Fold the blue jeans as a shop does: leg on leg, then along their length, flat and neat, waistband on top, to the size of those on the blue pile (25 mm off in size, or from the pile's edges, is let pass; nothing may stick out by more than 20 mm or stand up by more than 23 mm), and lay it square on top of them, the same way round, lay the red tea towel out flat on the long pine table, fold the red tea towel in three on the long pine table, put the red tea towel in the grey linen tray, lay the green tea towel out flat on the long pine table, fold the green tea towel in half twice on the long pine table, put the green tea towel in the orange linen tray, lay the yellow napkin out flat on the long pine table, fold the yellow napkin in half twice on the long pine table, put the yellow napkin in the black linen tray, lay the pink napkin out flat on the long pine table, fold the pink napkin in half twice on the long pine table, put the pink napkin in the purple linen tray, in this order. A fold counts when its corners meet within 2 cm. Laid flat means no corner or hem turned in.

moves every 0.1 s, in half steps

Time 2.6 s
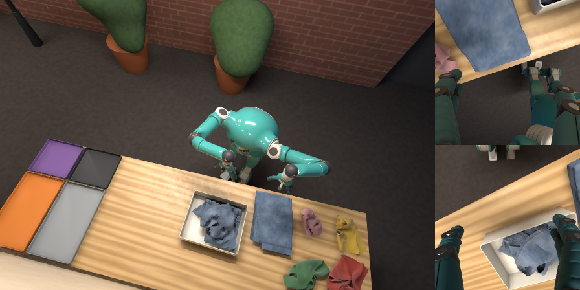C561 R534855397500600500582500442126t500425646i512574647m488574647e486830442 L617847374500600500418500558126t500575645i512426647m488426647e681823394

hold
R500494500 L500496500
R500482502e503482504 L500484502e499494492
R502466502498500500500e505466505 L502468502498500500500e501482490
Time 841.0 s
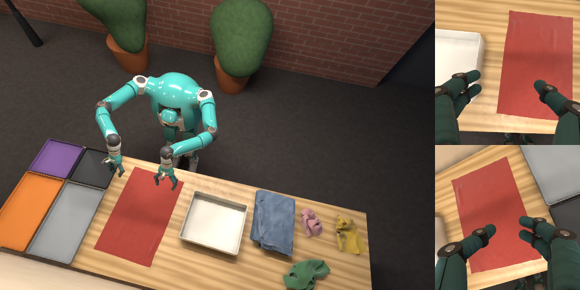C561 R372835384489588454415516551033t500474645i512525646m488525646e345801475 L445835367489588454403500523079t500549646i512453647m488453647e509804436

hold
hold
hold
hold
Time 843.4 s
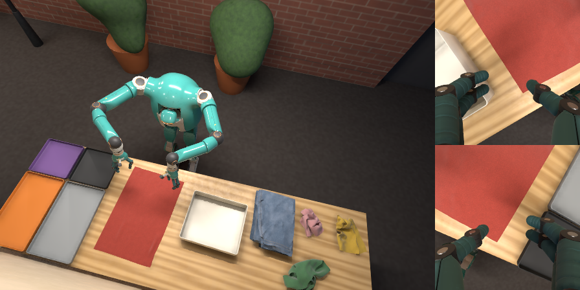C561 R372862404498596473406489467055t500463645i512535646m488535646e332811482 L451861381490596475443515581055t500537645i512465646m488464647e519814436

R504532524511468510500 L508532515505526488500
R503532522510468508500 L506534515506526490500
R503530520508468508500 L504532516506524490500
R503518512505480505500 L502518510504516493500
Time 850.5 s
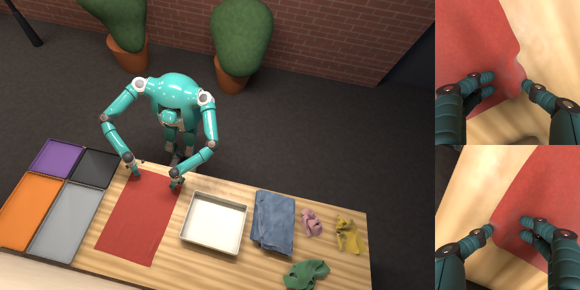C561 R376915421500600500542500409037t500471645i512525646m488525646e335836480 L454915395500600500578500562038t500529645i512474646m488474646e513839437

R504504493t500505500i500496500m500496500 L492504494t500496500i500504500m500504500
R504504491t500505500i500496500m500496500 L492504494t500496500i500504500m500504500
R504506491t500505500i500496500m500496500 L492506494t500496501i500504501m500504501
R504506493t500505500i500496500m500496500 L493506496t500496501i500504501m500504501
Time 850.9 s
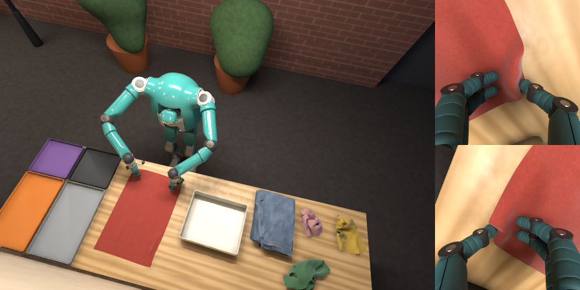C561 R377915419500600500542500409026t500476645i512520646m488520646e337837479 L452915394500600500578500562030t500526646i512479646m488479646e511839436

R504506493t500504500i500496500m500496500 L493506496t500495500i500504500m500504500
R504506491t500504500i500496500m500496500 L492506494t500494500i500505500m500505500
R504506491t500504500i500496500m500496500 L492506494t500494500i500505500m500505500
R504506493t500504500i500496500m500496500 L492506494t500495500i500504500m500504500
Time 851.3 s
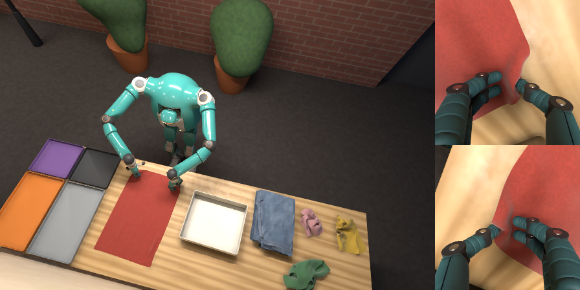C561 R378915418500600500542500409018t500480645i512515646m488515646e339837478 L451915393500600500578499562019t500520646i512485646m488484646e509839436

R503506495t500504500i500496500m500496500 Lt500495500i500505500m500505500
R501506496t500504500i500496500m500496500 L497504497t500495500i500505500m500505500
Rt500504500i500496500m500496500 Lt500495500
Ri500496500m500496500 Lt500495500i500505500m500505500
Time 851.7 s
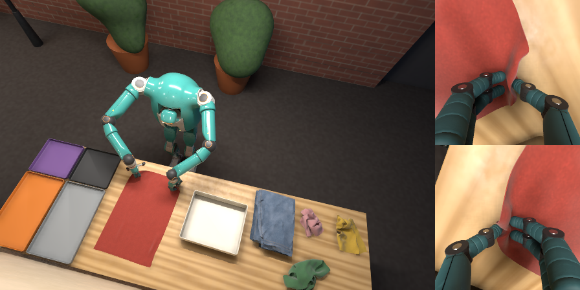C561 R378915417500600500542500409009t500484645i512511646m488511646e339837478 L450915393500600500578500562009t500515645i512489647m488489646e508839436

Rt500504500i500496500m500496500 L500506500t500495500i500505500m500505500
Ri500496500m500496500 Lt500495500i500505500m500505500
Rt500503500i500496500m500496500 L500506500t500495500i500505500m500505500
Rt500503500i500496500m500496500 Lt500495500i500505500m500505500
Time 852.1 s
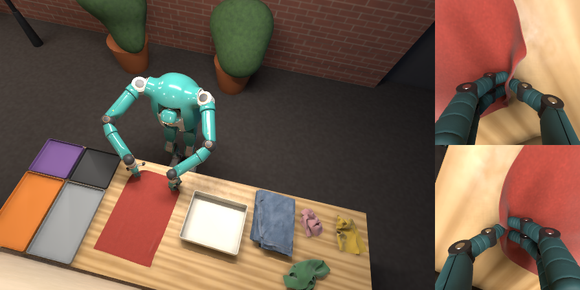C561 R378915417500600500542500409002t500488645i512507646m488507647e339837478 L450915393500600500578500562000t500511646i512494647m488493647e508839436

Rt500504500i500495500m500495500 Lt500499500i500506500m500506500
R500508502i500495500m500495500 Lt500498499i500502499m500503499
Rt500504501i500495500m500495500 Lt500487494i500510495m500510495
R499508502t500504501i500495500m500495500 L502506501t500477488i500517491m500517491
R499508502t500504498i500496498m500496498 Lt500471484i500522488m500522488
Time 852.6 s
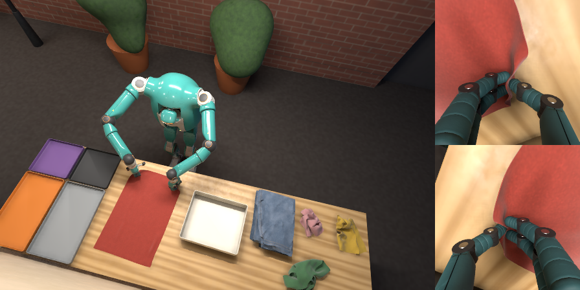C561 R378915417500600499542499409000t500490646i512504648m488504648e339837478 L450915393500600500578500562000t500510646i512496647m488495647e508839436

Rt500515493i500487494m500486494 L500506500t500473484
R499508502t500524486i500479489m500479489
Rt500527484i500477487m500477487
hold
Ri500478488
Rm500478488
R499502502 L502502500e500492498
R501496504 L502494501
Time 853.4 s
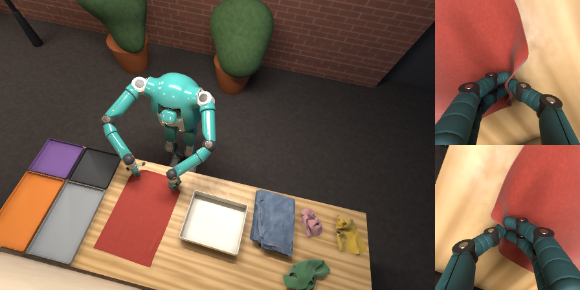C561 R378915417500600500542500409000t500491646i512502647m488503647e339837478 L450915393500600500578500562000t500509645i512496647m488496647e508838436

R501484504 L503482503
R501468504 L504468507
R499460504 L502460510
R501460504 L502458510
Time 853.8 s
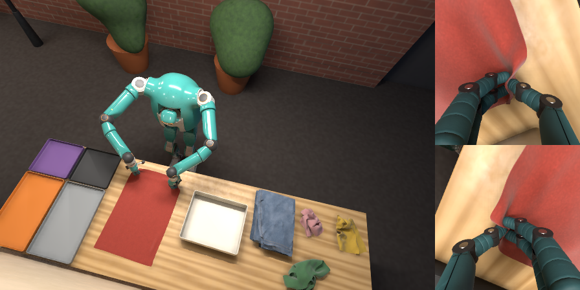C561 R378909418500600499542499409000t500491645i512501647m488503647e337833478 L450909394500600500578500562000t500509645i512496647m488496647e511834435

R501468504 L502466508502498500500
R501476504 L501478506
R499486502 L503488503
hold
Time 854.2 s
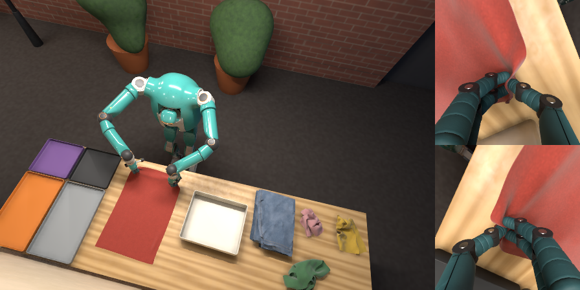C561 R378903418500600500542499409000t500491645i512500647m488503647e336830479 L451903395500600500578500563000t500509645i512496647m488496647e513831435

R500500500502500501500
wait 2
L500502500
hold
R500504500 L500504500
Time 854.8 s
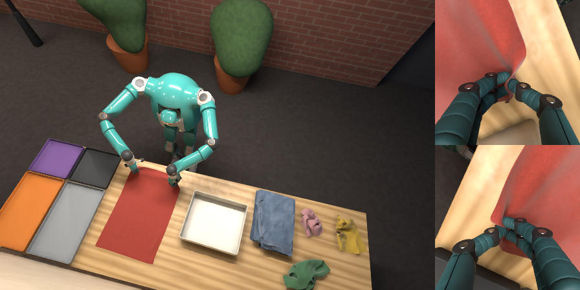C561 R378903418500600501542501409000t500491645i512500646m488503647e336830478 L451903395500600500578500563000t500509645i512496647m488496647e513831435

hold
hold
hold
hold
R499498506499502496500 L500498508500498502500
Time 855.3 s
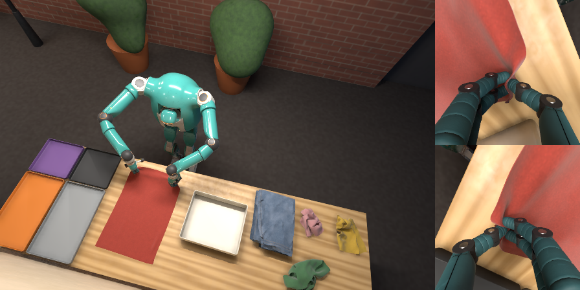C561 R378903418500600501542501409000t500491645i512500646m488503647e337830478 L451903395500600500578500563000t500509645i512496647m488496647e512831435

R501494514498504492500 L502494518501496506500
R502490524497506488500 L505490528505494511500
R503488530498510484500 L507488537506492515500
R503484538497512480500 L507484548507488521500
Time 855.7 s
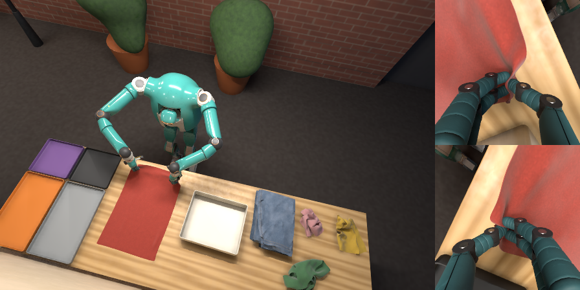C561 R379901423508600499537496407000t500491645i512500646m488503647e331830483 L452901401493600502575504566000t500509645i512496647m488496647e520831437

R503482547496512476500 L509482553508486523500
R504480549498514474500 L509482553508486525500
R505482546498514474500 L509482553510486524500t500474485
R506482548498514476500 L509482553511486522500
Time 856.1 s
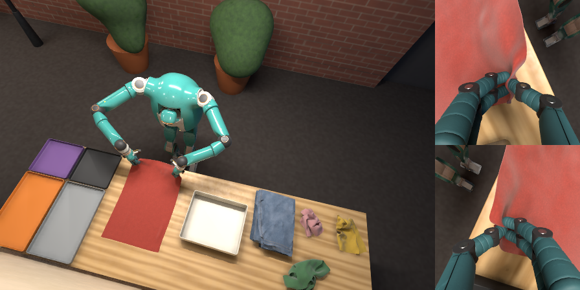C561 R380897433526596494526487404000t500491645i512500646m488503647e320830495 L453897412474596506566513574000t500508645i512496647m488496647e534831442

R505482552500514475500 L509480555511486522500
R504482557502514475500 L510480559513486521500
R502482559502514475500 L511480563513486521500
R503480555502516475500 L508478560513486521500
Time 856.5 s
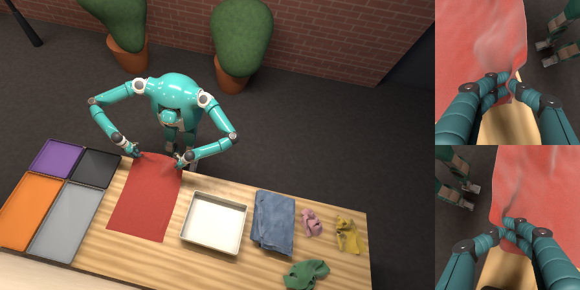C561 R381893445542590491513484402000t500491645i512500646m488503647e312829509 L455893425459590511555516582000t500508645i512496647m488496647e547831449

R503478547504516474500 L505478554513484521500
R502480533504514474500 L504480540513484521500
R500482516503514477500 L504480524515486521500
R499480494505514476500 L500478498517486519500
